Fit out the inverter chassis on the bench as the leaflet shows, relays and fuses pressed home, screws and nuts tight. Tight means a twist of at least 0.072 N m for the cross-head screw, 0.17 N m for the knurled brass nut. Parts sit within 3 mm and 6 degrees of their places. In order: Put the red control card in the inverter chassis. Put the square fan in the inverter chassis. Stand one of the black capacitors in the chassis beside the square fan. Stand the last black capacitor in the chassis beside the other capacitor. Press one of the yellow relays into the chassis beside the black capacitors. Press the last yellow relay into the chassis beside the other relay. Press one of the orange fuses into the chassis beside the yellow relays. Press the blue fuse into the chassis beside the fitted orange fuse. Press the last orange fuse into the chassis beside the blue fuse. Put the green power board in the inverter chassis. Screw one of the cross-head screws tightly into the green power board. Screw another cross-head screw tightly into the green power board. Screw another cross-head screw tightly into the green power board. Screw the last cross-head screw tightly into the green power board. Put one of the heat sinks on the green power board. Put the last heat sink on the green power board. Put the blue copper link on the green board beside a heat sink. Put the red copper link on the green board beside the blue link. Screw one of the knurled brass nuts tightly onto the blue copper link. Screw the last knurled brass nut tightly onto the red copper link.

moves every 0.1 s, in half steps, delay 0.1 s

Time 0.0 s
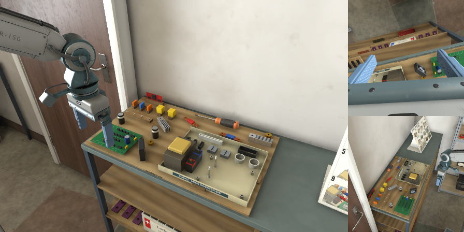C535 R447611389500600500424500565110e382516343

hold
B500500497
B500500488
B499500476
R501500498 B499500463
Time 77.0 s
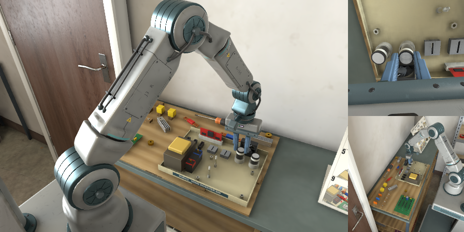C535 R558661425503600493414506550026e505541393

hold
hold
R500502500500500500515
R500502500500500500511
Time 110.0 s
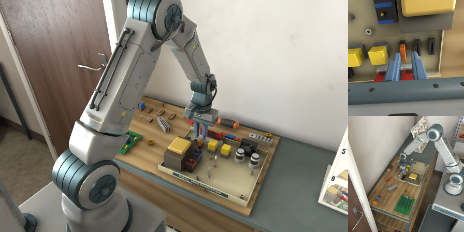C535 R522660446499600499414500551019e491535399

R426480579
R423494584500502500500
R423498584
R424502583
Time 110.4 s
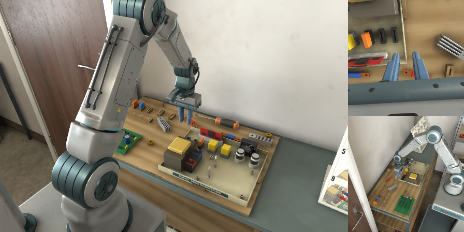C535 R508654463499600499414500551023e482535405

R424504583
R424502583
R426500584
R426500584503502499500
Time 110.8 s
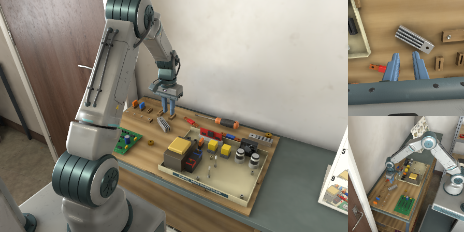C535 R491655481499600499414500551023e475541415

R426502584
R425504581
R426512579
R431522575
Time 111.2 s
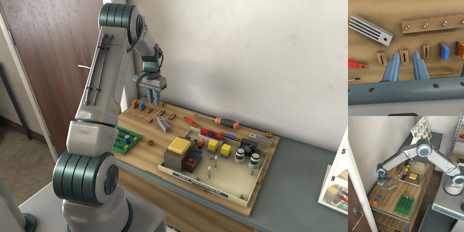C535 R475655499500600500415500552023e467549425

R437528565
R456526546
R473518526
R489508510502502501500
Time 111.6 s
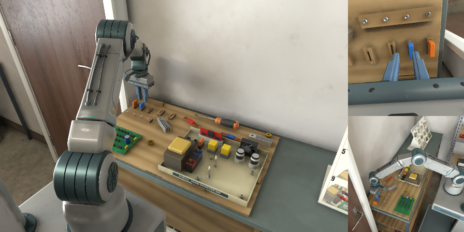C535 R462660513500600500415500552023e460561435

hold
hold
hold
hold
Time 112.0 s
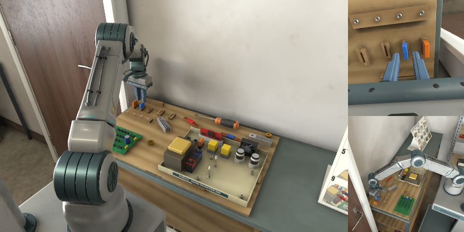C535 R461661514499600500415499553023e459563436

R501516498500496500500
R502532497500492500500
R502536497
R501528498
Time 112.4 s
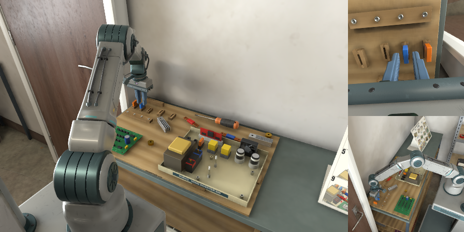C535 R461666513499600500413499550023e460565437

R501516498
hold
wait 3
R500500500500500500477
hold
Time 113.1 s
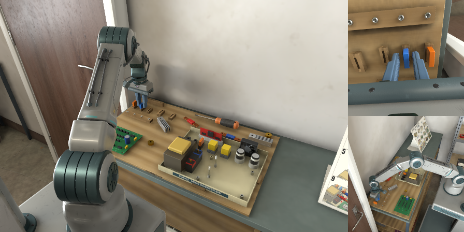C535 R461669513499600500413499550023e460566437

hold
hold
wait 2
R501490498
R501480498
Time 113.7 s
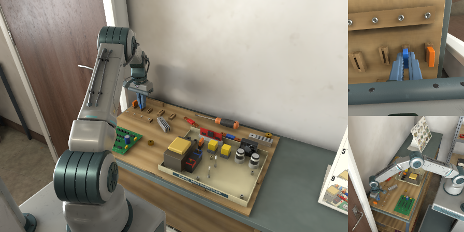C535 R461669513499600500413499550008e460565437

R501476498
R501480498
hold
R500496500
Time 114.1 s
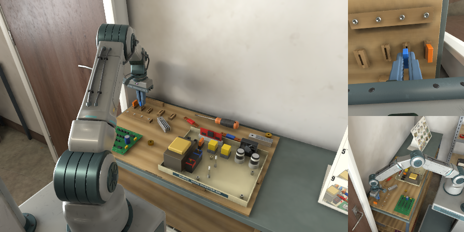C535 R461664513499600500413499550008e460563436

hold
hold
R514492485
R529484468
R547480446
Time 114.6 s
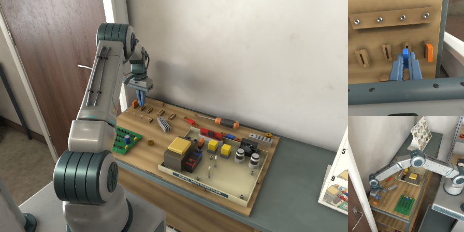C535 R463663511500600500413500550008e461560434

R559484430
R568488422
R571490422
R571494422
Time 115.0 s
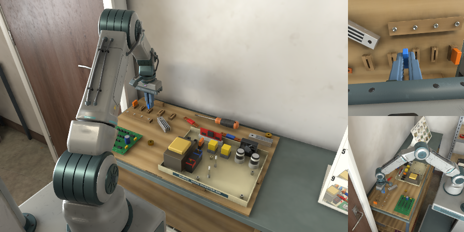C535 R474660498499600501413499550008e467551427

R569498421
R569500421
R569498421
R572498420
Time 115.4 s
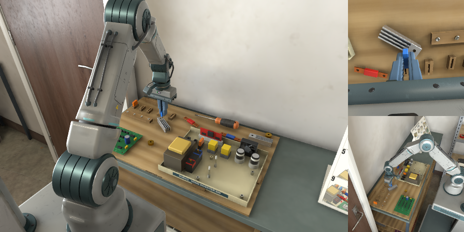C535 R489659481499600501413499550008e474542417

R574500421
R572502420
R569504421
R566504423
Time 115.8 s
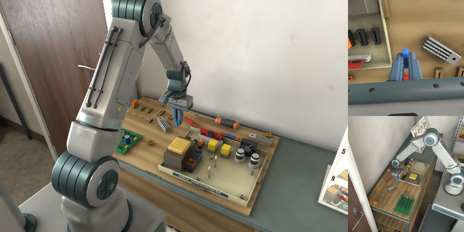C535 R504660464499600500413499550008e482537407

R560510429
R542518451
R523522474
R508516491
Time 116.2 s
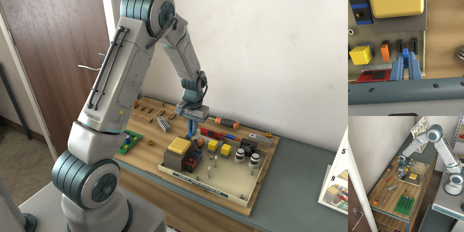C535 R517662449499600501413499550008e488535401

hold
hold
hold
R502502501500502500500
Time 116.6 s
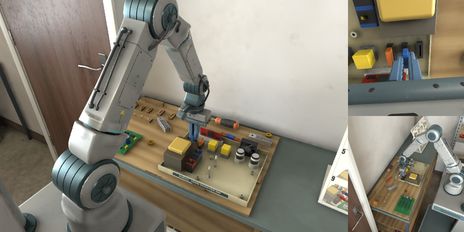C535 R518664448499600500413499550008e490536401

R503504499
R503506499
R501506498
hold
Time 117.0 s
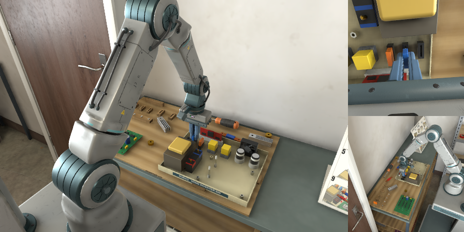C535 R518665448499600500414499551008e490537402

R500502500
R500504500
R503506499
R501506498
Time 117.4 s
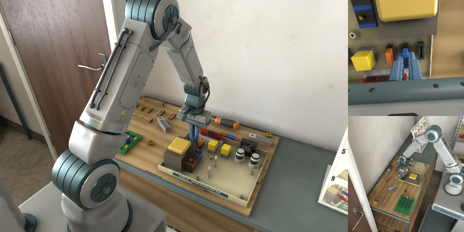C535 R518665448499600500414499550008e490537402

hold
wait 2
R502510501
R502518501
R502522501
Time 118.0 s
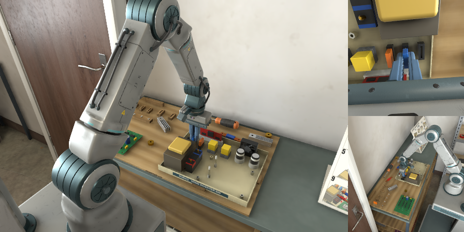C535 R518666448499600500414499550008e491538403

R502524501
R502520501
hold
R503506499
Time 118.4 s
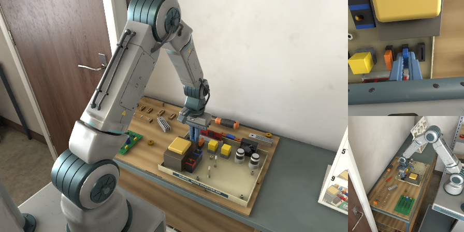C535 R518668448499600500414499550008e491539404

R503496499
R503494499
hold
hold
R502498501
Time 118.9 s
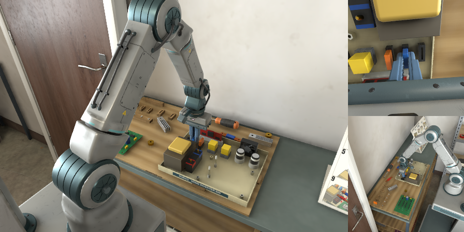C535 R518668448499600500414499550008e491538403

R502502501
hold
hold
R502504501500500500514
R502504501500500500511
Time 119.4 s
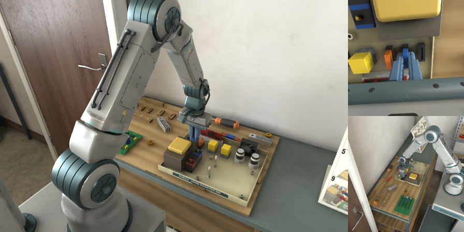C535 R518668448499600500414499551008e491538403

hold
hold
hold
hold
R498480499
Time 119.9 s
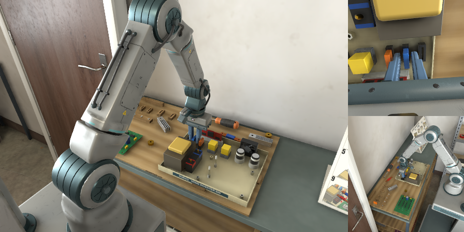C535 R518668448499600500414499551019e491539404

R497458501500500500504e490478475
R482442517
R465440538
R445454560
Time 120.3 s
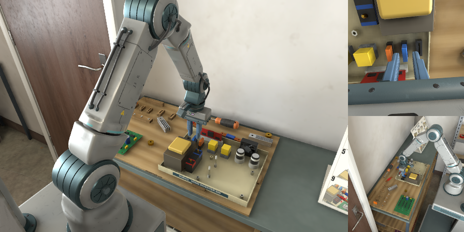C535 R517661449499600500414499551023e489535400

R431474571
R428490576
R428496576
R426498575
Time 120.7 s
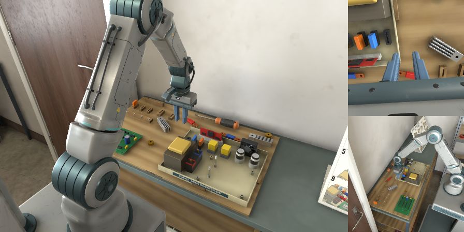C535 R504654464499600500414499551023e481535405

R425498574
R426500575
R428504576
R428502576
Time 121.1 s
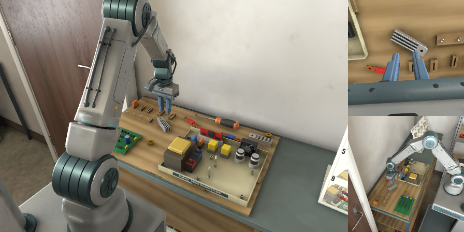C535 R488653480499600500414500551023e474539414

R428500576
R428500576501498498500
R430504577
R428510576
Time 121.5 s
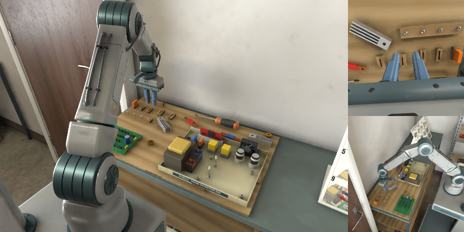C535 R472654497500600500413500550023e466547424

R432518573
R439524566
R450528556
R464524539
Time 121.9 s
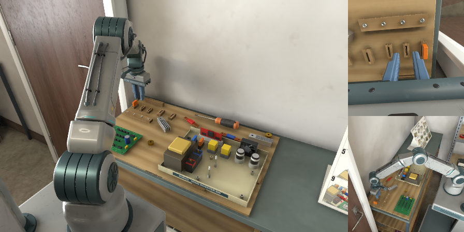C535 R458657512500600499413500550023e458560434

R478518524
R488510512
hold
hold
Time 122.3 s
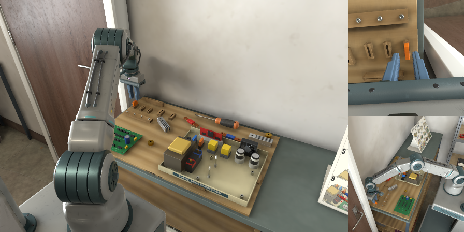C535 R452661519500600500413500550023e455567438

hold
hold
R500516500
R500532500501500503500
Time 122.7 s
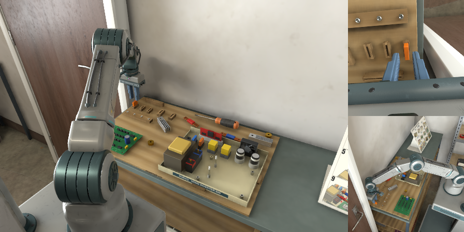C535 R452661519500600500413500550023e455567438

R500536500
R501526498
R498514499
hold
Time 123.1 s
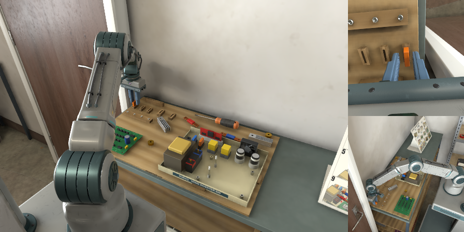C535 R452668518499600500413499550023e456570440

R500500500
hold
R500498500500500500477
R500500500
hold
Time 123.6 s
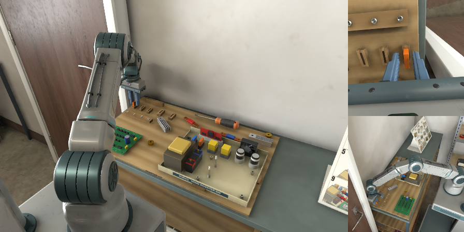C535 R452668518499600500413499550018e456571440

hold
hold
hold
R500492500
R500482500
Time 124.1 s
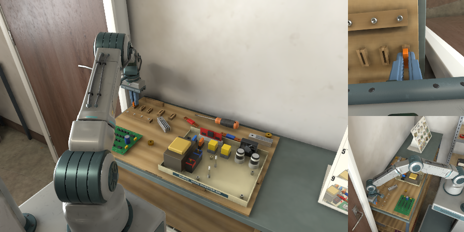C535 R452668518499600500413499550008e456571440

R500476500
R501478498
R500486500
hold
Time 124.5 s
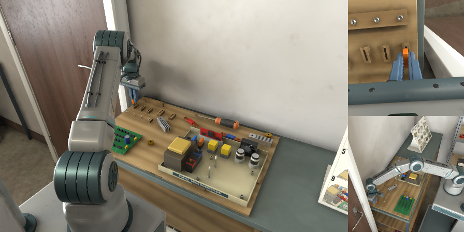C535 R452664518499600500413499550008e456568439

R500500500
hold
R504498498
R514492485
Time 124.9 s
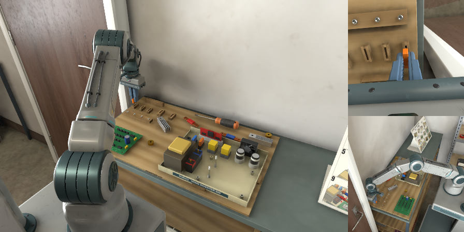C535 R452664518499600500413499550008e456568439

R529484468
R547480446
R562482430
R572486420
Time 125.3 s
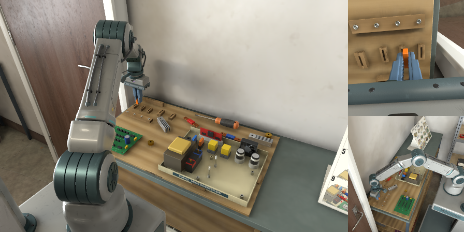C535 R459661510499600501413499550008e459561434

R574490416498502499500
R575496419
R577500420
R578500419500500500500
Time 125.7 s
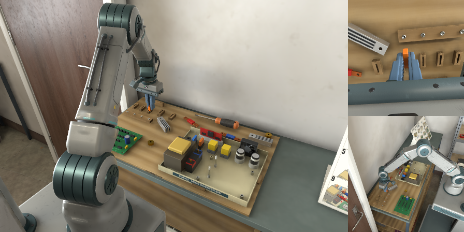C535 R475659492499600500414499550008e467548424

R579500417
R576500417
R573502418
R570502419
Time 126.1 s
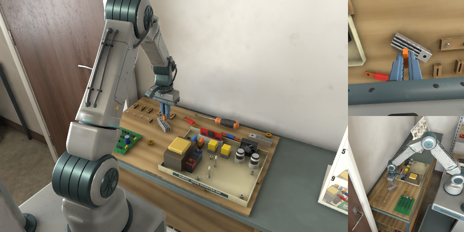C535 R492659474499600501414499551008e475540414

R570500419
R568504422
R565510427
R547516449
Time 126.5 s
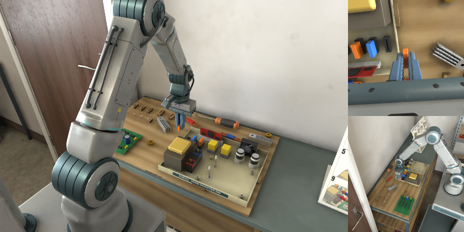C535 R507660457499600501414499550008e483536405

R526522473
R508518491
hold
hold
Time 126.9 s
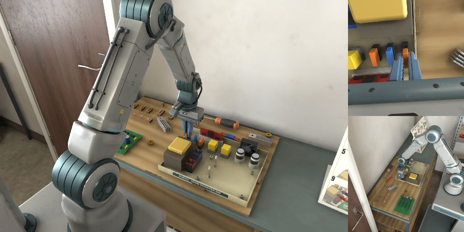C535 R512664452499600500414499550008e487536403

hold
R500500500501502498500
R501502498
hold
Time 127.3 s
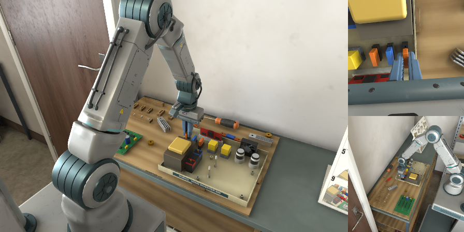C535 R512664452500600501414500551008e486536403

R501504498
R498504499
R498504499
R500506500
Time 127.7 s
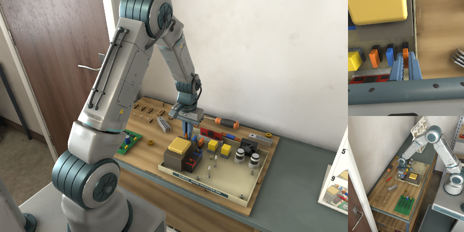C535 R511665452500600501414500551008e487536403

R500508500
hold
hold
hold
R501510498
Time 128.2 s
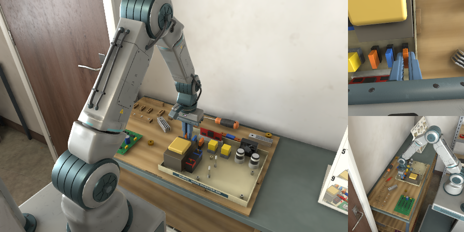C535 R512665452500600501414500551008e487537404

R501520498
R499524497
R499524497
R499520497
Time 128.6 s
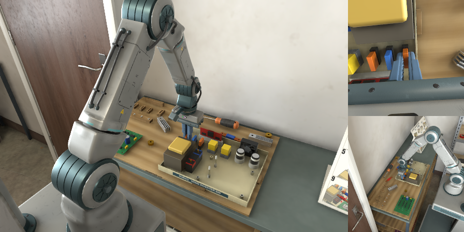C535 R512667452500600501414499551008e488538405

R499516497
R499506497
R499498497
R498494496
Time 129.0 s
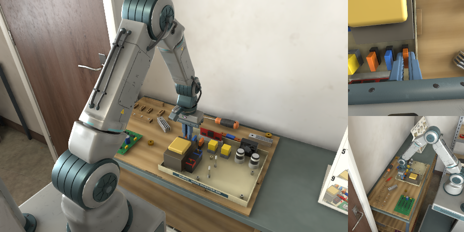C535 R512667452500600501414499551008e488538405

hold
hold
R499498497
R499502497
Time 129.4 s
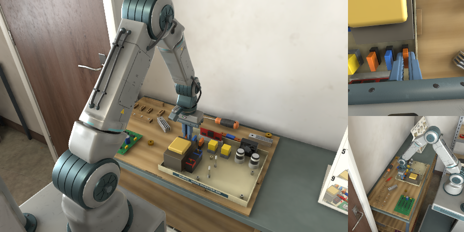C535 R512667452500600501414500551008e487537405

hold
hold
R499502497499500502514
R499502497499500502511
R498502499
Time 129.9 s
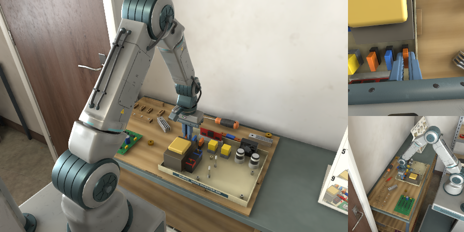C535 R511667452500600501414499551019e488538405

hold
hold
hold
R502480501
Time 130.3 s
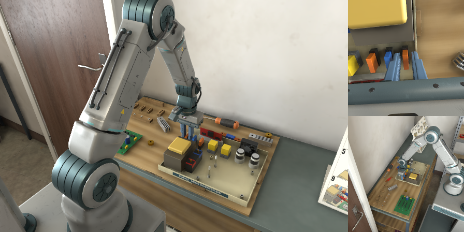C535 R511668451499600501414499551019e488538405

R500458500
R479440499
R454436498498500499517
R427450500
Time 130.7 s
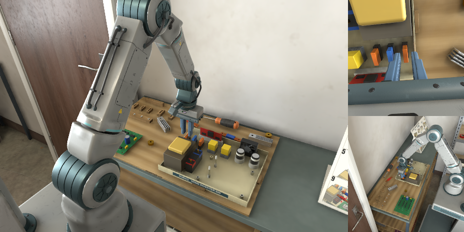C535 R510660451499600501414499551019e485534401

R408468500
R401486501
R400496500
R398502499
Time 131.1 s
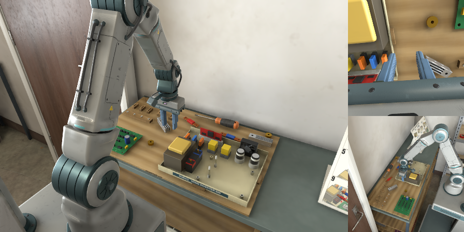C535 R492652451500600500414500551036e473527397

R395504499
R397508500499498502500
R400512500
R412520498
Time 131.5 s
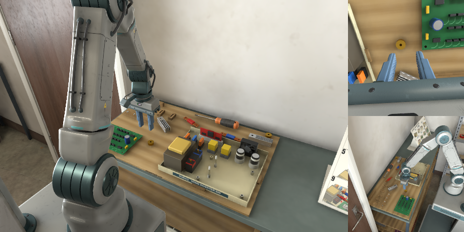C535 R467653452500600500414500550036e461526398

R427526497e478510521
R449524499
R471518498
R487510499
